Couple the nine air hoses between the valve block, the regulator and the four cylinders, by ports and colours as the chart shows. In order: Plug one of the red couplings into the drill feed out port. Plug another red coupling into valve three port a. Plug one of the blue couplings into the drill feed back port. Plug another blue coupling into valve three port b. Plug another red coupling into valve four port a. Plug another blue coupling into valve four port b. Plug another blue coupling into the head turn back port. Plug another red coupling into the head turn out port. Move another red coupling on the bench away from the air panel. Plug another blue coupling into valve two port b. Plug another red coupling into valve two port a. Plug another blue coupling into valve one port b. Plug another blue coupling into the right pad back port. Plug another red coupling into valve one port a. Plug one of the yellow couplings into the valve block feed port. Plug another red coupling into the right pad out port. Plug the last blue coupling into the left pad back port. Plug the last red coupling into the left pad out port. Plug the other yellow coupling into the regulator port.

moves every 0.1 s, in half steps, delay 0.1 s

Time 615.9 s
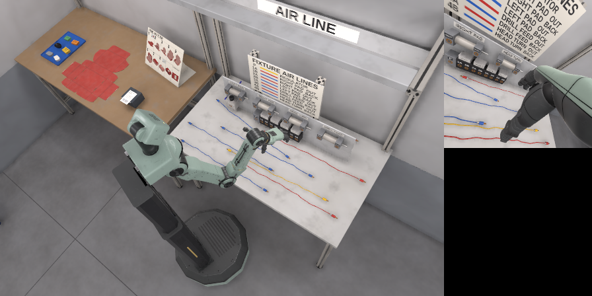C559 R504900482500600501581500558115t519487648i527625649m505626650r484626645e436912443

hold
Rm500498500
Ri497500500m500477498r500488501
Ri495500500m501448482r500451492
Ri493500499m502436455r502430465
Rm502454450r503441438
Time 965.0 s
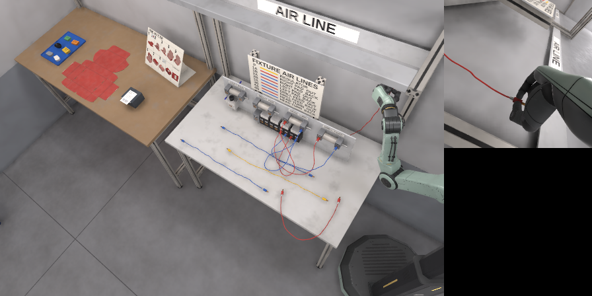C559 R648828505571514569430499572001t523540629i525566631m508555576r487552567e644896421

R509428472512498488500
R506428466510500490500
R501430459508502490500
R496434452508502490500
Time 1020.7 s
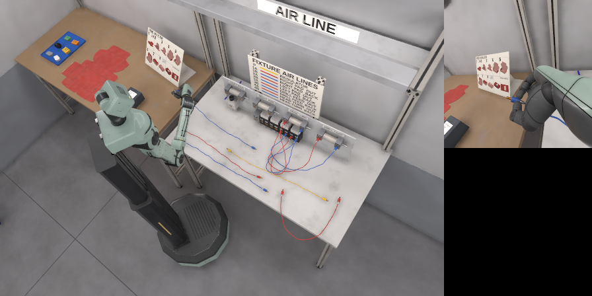C559 R354927615431559542552501585001t523540628i525567631m508554576r486552568e358918484

R492494503500500502500
R493494505
R493496505
R493496505
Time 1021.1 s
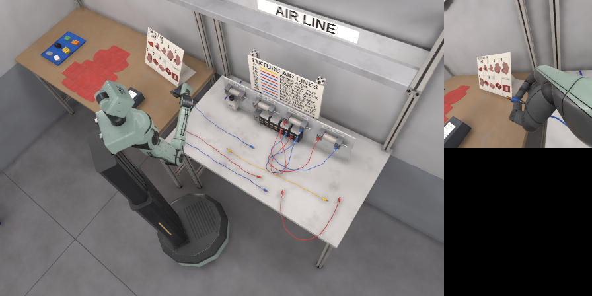C559 R352925616431559542552501585001t523540628i525567631m508554576r486552568e358918485

R491494506
R491494506
R493494505
R493494505
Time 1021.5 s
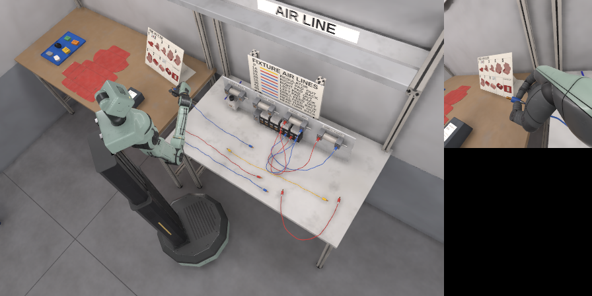C559 R350924617431559542552501585001t523540628i525567631m508554576r486552568e358918486

R493494505
R492496503
R494496503
hold
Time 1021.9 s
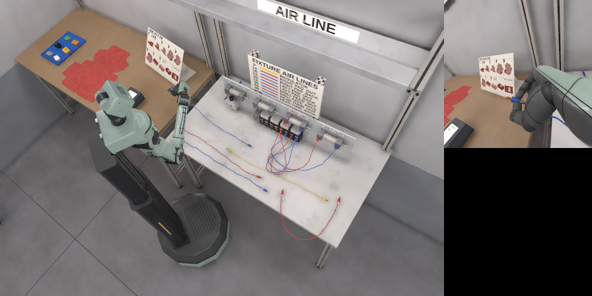C559 R349923618431559542552501585001t523540628i525567631m508554576r486552568e357918487

hold
hold
hold
R500490498503500504500
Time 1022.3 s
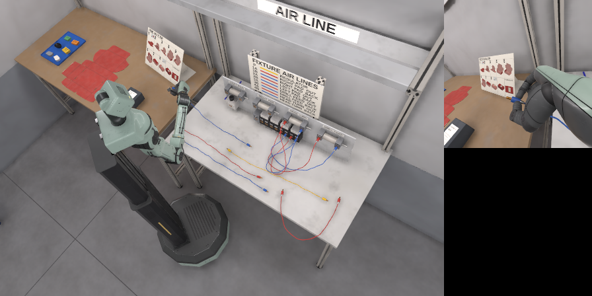C559 R349923618431559542552501585001t523540628i525567631m508554576r486552568e357918487

R502476498505500507500
R505462495506500511500
R507450495506500513500
R509440492509498515500
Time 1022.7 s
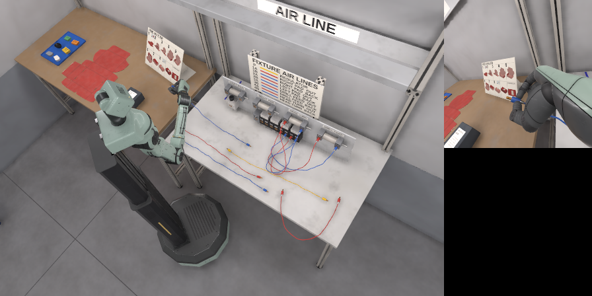C559 R349915618427551544552501585001t523540628i525567631m508554576r486552568e358918487

R508434490511498518500
R508430490512500520500
R510430490511500518500i501495498
R510432490511498518500i501496498
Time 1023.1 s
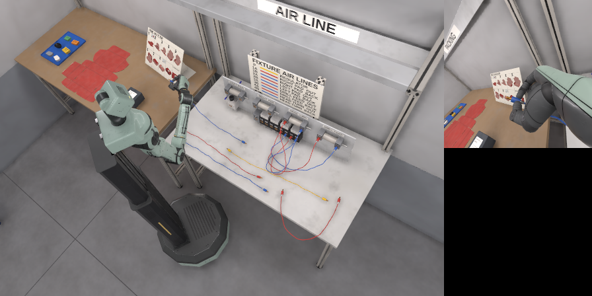C559 R351899616420537548552501586001t523541628i525567631m508554576r486552568e360917487

R510434488512498520500
R510432486512498520500
R512432486511498518500
R512432486509498517500
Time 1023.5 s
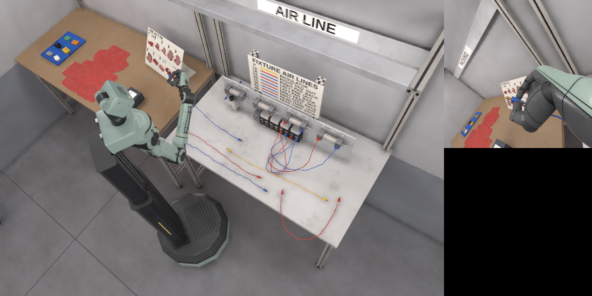C559 R353883613416521549551501586001t523541628i525567631m508554576r486552568e361917488

R512430488509500515500
R512430488508500513500
R514432485506498513500
R514434485506498513500i500495497
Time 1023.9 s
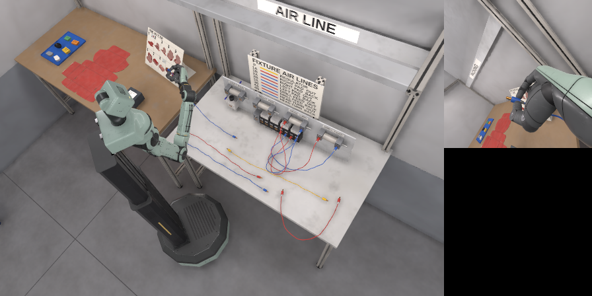C559 R356867610414509550550501587001t523541628i525567631m508554576r486552568e364916490

R516434485508498513500t501506497i501494496
R515432483508498511500t501505498i501495498
R517434481506498511500
R517434481506498513500t500504498i500496498
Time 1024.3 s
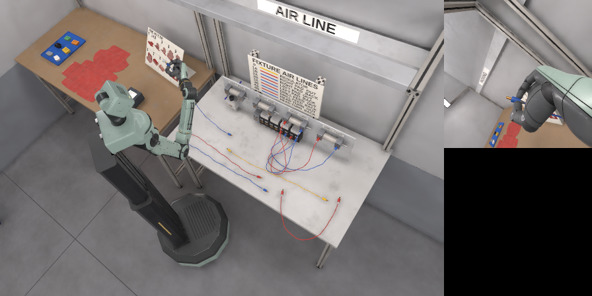C559 R359852606413499549549501587001t523541628i525567631m508554576r486552568e368914494

R517434481506498513500t500505498i500495497
R519432481508498511500t501507497i501493496
R519434481508498511500t501506498i501495497
R521434480506498511500t501507497i501494497
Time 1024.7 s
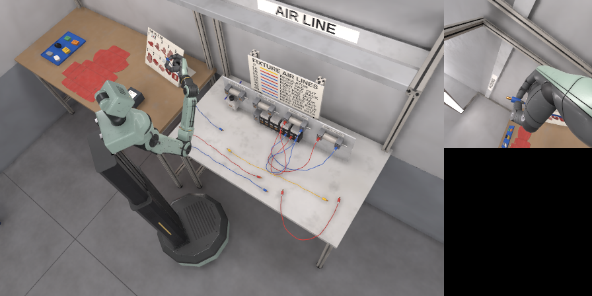C559 R363836601413488547548501588001t523541628i525567631m508554576r486552568e372912498

R521434478506498509500t501505498i501495498
R521434478506498509500
R523436480504498510500t501506498i501494497
R521442480504498510500t501507497i501493496
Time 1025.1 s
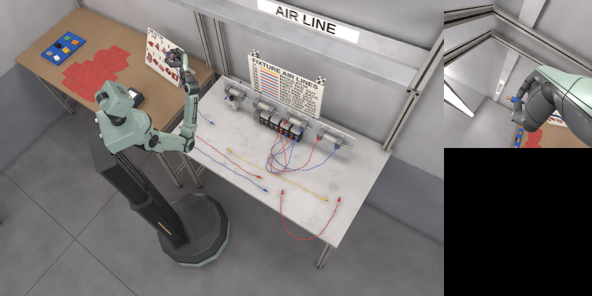C559 R368822597413481546546501589001t523541628i525567631m508554576r486552568e378908503

R519452481505498507500t501508496i501492495
R516464485505500505500t501509496i502491495
R510472490503500504500t501508496i502492496
R505478495t501505498i501496498m500500499r500500499
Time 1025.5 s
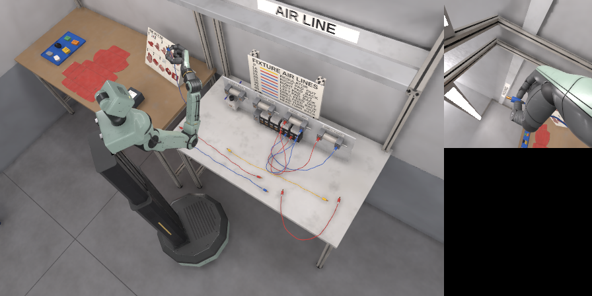C559 R372813593414476545546501589001t523541628i525567630m508554576r486552568e383905506

R504478497t500504498
R504478497
R504478497
R504478497
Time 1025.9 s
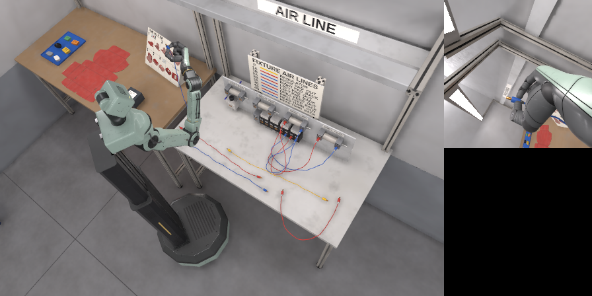C559 R373808593414475545546501589001t523541628i525567631m508554575r486551567e385902509

R502478498
R502482500
R502484500
hold
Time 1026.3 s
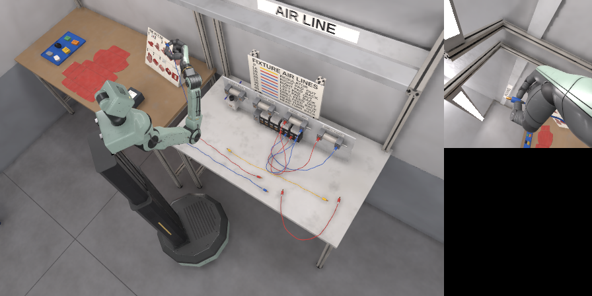C559 R373804593414476544546501589001t523541628i525567631m508554575r486551567e387900511

hold
hold
hold
hold
